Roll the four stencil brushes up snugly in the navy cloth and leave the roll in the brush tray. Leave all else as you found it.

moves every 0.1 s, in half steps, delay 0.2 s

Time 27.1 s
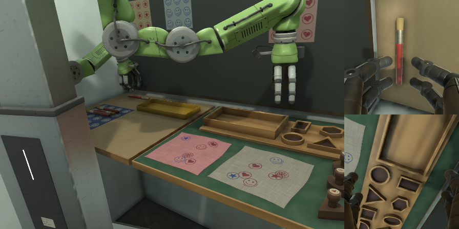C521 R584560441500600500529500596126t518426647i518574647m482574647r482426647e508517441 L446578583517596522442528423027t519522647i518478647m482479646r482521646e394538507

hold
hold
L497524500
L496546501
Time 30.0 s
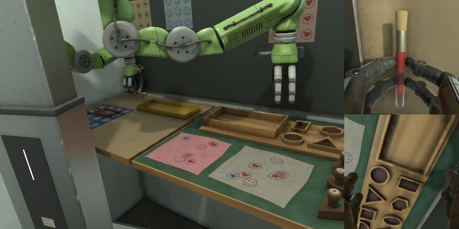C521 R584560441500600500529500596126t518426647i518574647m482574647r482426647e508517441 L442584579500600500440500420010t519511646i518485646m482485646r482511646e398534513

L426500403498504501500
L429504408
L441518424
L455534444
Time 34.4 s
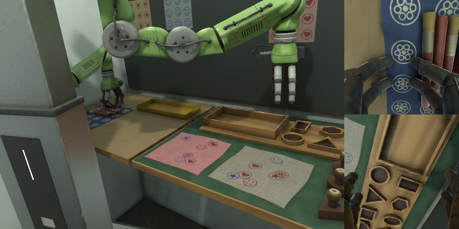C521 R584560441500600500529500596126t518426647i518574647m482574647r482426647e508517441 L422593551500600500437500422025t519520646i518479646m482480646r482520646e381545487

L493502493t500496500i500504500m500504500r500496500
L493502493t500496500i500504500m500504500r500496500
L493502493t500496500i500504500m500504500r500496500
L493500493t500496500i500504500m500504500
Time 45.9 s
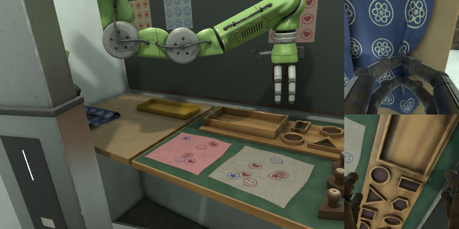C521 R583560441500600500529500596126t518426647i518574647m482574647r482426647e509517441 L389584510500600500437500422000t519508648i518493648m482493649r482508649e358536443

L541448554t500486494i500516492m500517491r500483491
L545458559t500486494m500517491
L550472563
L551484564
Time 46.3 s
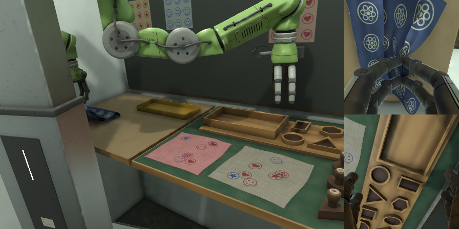C521 R583560441500600500529500596126t518426647i518574647m482574647r482426647e509517441 L397571520500600500437500422000t519507648i518493648m482494648r482508648e364534458

L548504564i500517492
L547522562
L542540556
L538554549
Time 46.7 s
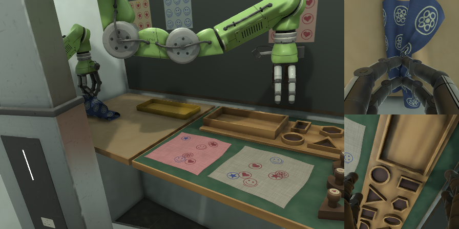C521 R583560441500600500529500596126t518426647i518574647m482574647r482426647e509517441 L408570533500600499437499422000t519507648i518493648m482494648r482508648e372535473

L529566541
L523572533
L516566523
L512556516
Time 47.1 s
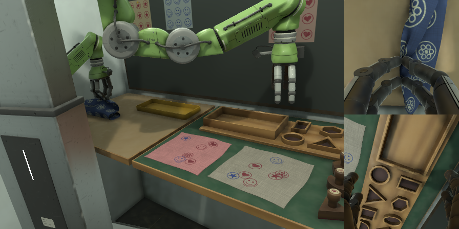C521 R583560441500600500529500596126t518426647i518574647m482574647r482426647e509517441 L415582543499600499437499422000t519507648i518493648m482494648r482508648e377543482

L506532508
hold
hold
hold
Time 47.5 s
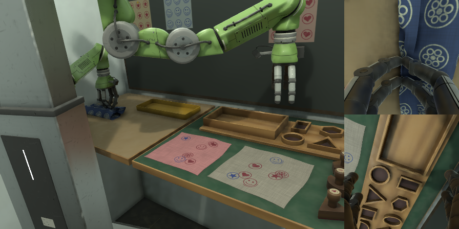C521 R583560441500600500529500596126t518426647i518574647m482574647r482426647e509517441 L418591546500600499437499422000t519507648i518493648m482494648r482508648e378546483

hold
L504488509
L509472513t500494496i500509495m500509495r500491495
L500452500t500513499i500489499m500488499r500511499
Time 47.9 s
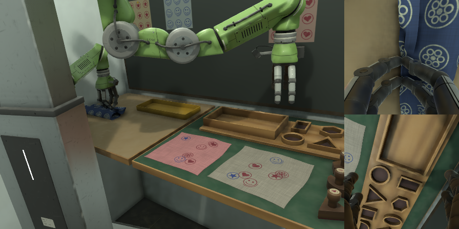C521 R583560441500600500529500596126t518426647i518574647m482574647r482426647e509517441 L418591546500600500437500422000t519507648i518493648m482494648r482508648e378546483

L482444478t500524499i500472499m500471499r500528499
L459460453t500530500i500467500m500467500r500532500
L446484435t500522500i500476500m500476500r500523500
L449498438i500489499m500489499
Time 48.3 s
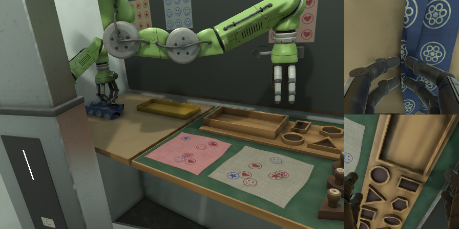C521 R584560441500600500529500596126t518426647i518574647m482574647r482426647e509517441 L417581545500600500437500422030t519523647i518478647m482478647r482523647e377543481

L462500453
L477502475
hold
hold
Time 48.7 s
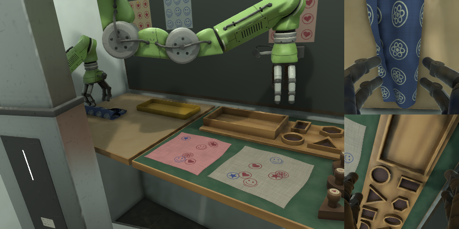C521 R583560441500600500529500596126t518426647i518574647m482574647r482426647e509517441 L408580534501600500437501422062t519539647i518461646m482461647r482539647e370543471

hold
hold
L515502521
L533506543e529498548
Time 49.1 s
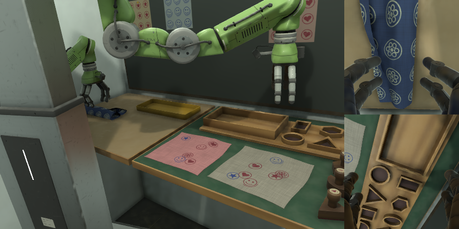C521 R583560441500600500529500596126t518426647i518574647m482574647r482426647e509517441 L408581533500600500437500422063t519539647i518461646m482461646r482539647e370543471

L546510558e537498562
L545518556e535500556
L534530544
L521538529
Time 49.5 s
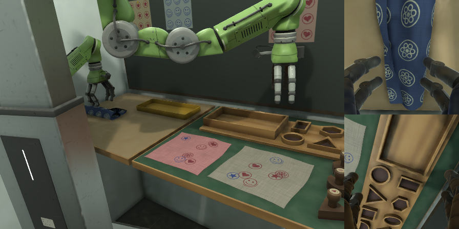C521 R583560441500600500529500596126t518426647i518574647m482574647r482426647e509517441 L415583542500600499437499422063t519539647i518461646m482461646r482539647e377543482

L516540523
L520534525
L526522533
L531510540
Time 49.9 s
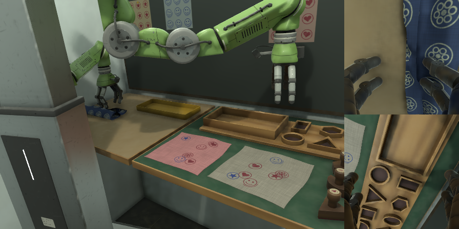C521 R583560441500600500529500596126t518426647i518574647m482574647r482426647e509517441 L420590549500600499437499422063t519539647i518461646m482461646r482539647e380545487

L532496541
L526484536
L508458511
L484438482
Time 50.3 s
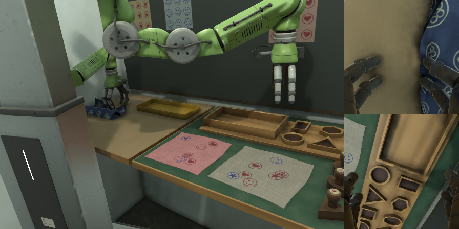C521 R583560441500600500529500596126t518426647i518574647m482574647r482426647e509517441 L427592557500600499437499422063t519539647i518461646m482461646r482539647e386544495

L458444449
L435466423
L426486410
L427496412
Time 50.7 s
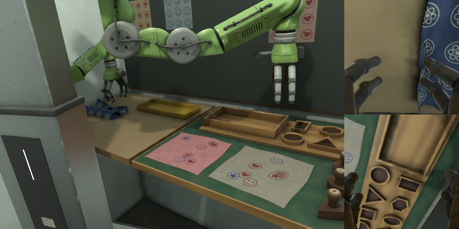C521 R583560441500600500529500596126t518426647i518574647m482574647r482426647e509517441 L423582552501600500437501422063t519539647i518461646m482461646r482539647e381542487

L439500425
Re500502500 L453502445e465486441
L474502470
L489500488
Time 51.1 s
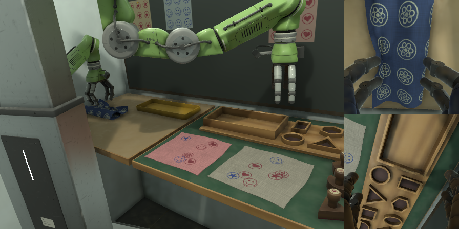C521 R583560441500600500529500596126t518426647i518574647m482574647r482426647e509517441 L410580536501600501437501422063t519539647i518461646m482461646r482539647e371542472

hold
hold
hold
hold
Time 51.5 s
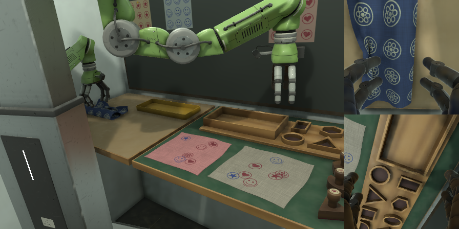C521 R583560441500600500529500596126t518426647i518574647m482574647r482426647e509518441 L408581533500600500437500422063t519539647i518461646m482461646r482539647e370541470

L500520500500498500500
L500540500500496500500
L500546500
L498538501
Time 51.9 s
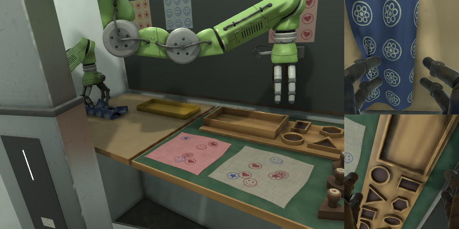C521 R583560441500600500529500596126t518426647i518574647m482574647r482426647e509518441 L408585533500600500438500421063t519539647i518461646m482461646r482539647e370543470

L498534501
L497532500
L496520498
hold
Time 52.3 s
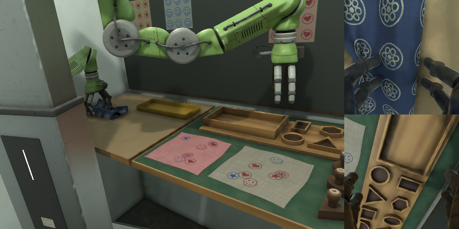C521 R583560441500600500529500596126t518426647i518574647m482574647r482426647e509518441 L408592534500600499439500421063t519539647i518461646m482461646r482539647e369545469

hold
hold
L500500500t500495499i500505500m500505500r500495499
hold
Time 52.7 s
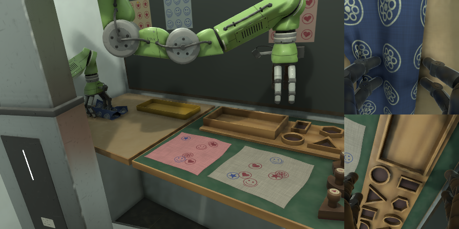C521 R583560441500600500529500596126t518426647i518574647m482574647r482426647e509518441 L408593533500600500439500421063t519539647i518461646m482461646r482539647e369545469

L501500502t500495500i500505500m500505500r500495500
Lt500495500i500505500m500505500r500495500
L500498503i500505500m500505500
Lt500495500i500505500m500505500r500495500
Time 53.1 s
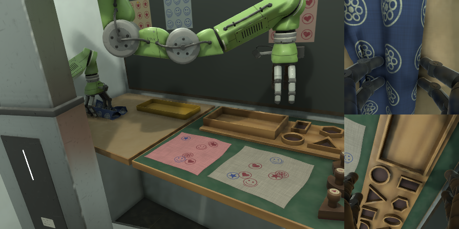C521 R583560441500600500529500596126t518426647i518574647m482574647r482426647e509518441 L408593534500600500439500421052t519534647i518466646m482466646r482534646e369545469

Lt500495500i500504500m500505500r500495500
L500498500i500504500m500505500
L500496500t500495500i500505500r500495500
L498496501t500494500
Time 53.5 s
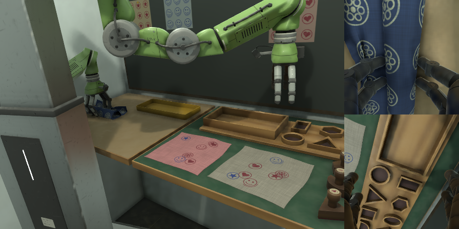C521 R583560441500600500529500596126t518426647i518574647m482574647r482426647e509518441 L408593534500600500439500421046t519530647i518468647m482469647r482531647e370545469

L497494500t500497500m500506500r500494500
Lt500498499i500502499m500502499r500498499
L497496500t500494498i500508498m500508498r500492498
L497496500t500493498i500509498m500509498r500491498
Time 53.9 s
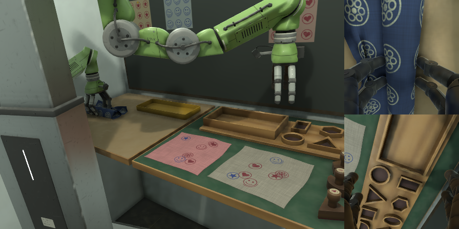C521 R583560441500600500529500596126t518426647i518574647m482574647r482426647e509518441 L408592534500600500439500421044t519529647i518469647m482469647r482530647e370545470

L497494500
L499496498
L499496498
L499496498t500495499
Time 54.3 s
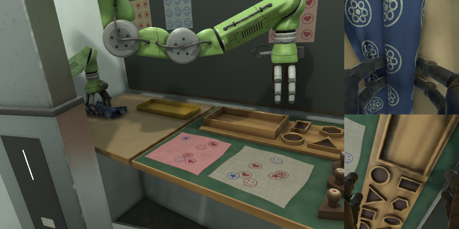C521 R583560441500600500529500596126t518426647i518574647m482574647r482426647e509518441 L408591534500600500439500421040t519527646i518471646m482472646r482527646e370545470

L497494500
L497494500t500495499i500506499m500506499r500494499
L497492500t500496500i500504500m500505499r500495499
L499488498i500504500m500505499r500495499
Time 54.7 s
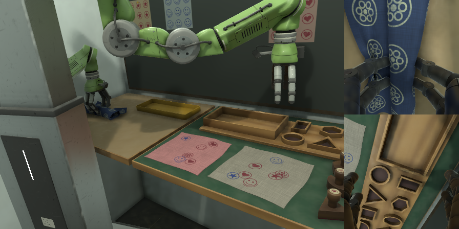C521 R583560441500600500529500596126t518426647i518574647m482574647r482426647e509518441 L408590534500600500439500421031t519523646i518476645m482476646r482523646e370545470

L499484498
L497480500t500496499i500506499m500506499r500494499
L497474500t500496499m500506499
L497470500t500496499i500505499r500495499
